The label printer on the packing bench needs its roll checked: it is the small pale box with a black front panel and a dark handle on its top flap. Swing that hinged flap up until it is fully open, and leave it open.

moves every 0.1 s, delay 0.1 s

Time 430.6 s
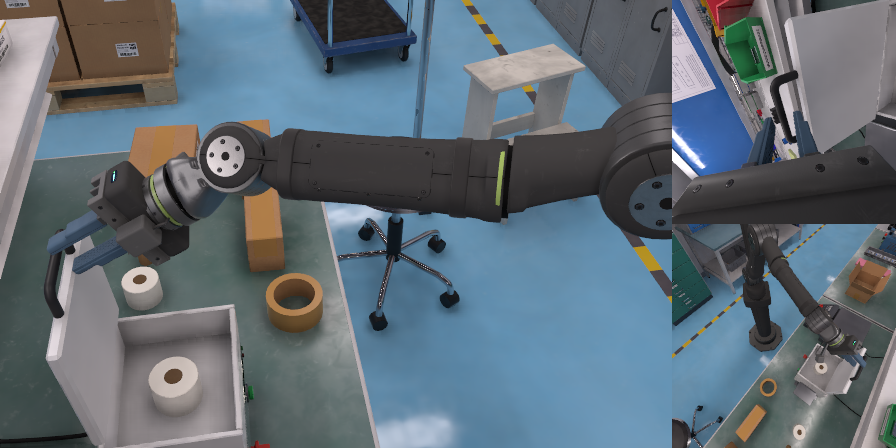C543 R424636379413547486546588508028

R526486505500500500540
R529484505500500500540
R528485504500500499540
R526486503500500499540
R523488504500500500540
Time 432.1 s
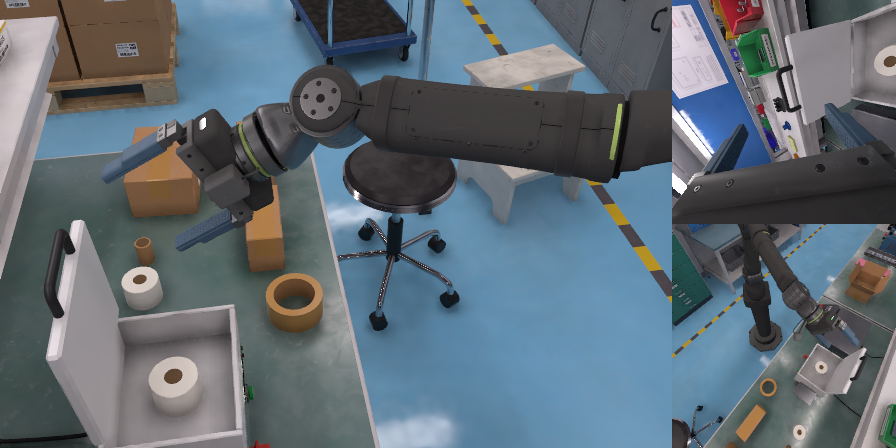C543 R447624383413547486546588508110

hold
hold
hold
hold
hold
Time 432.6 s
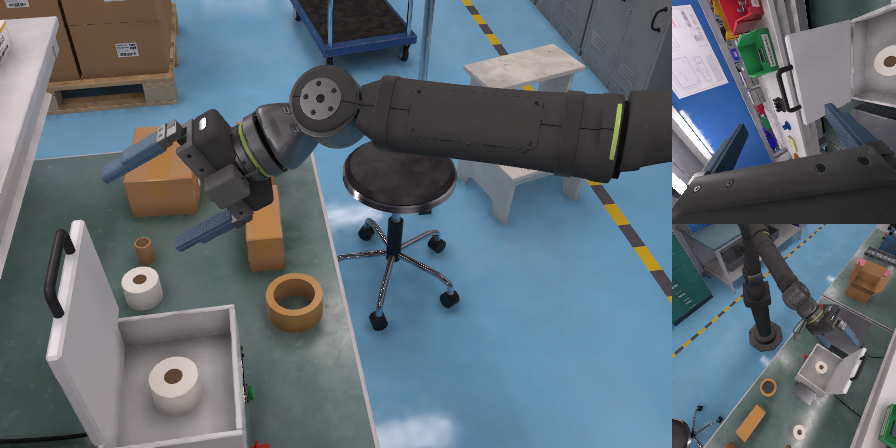C543 R447624383413547486546588508110

done
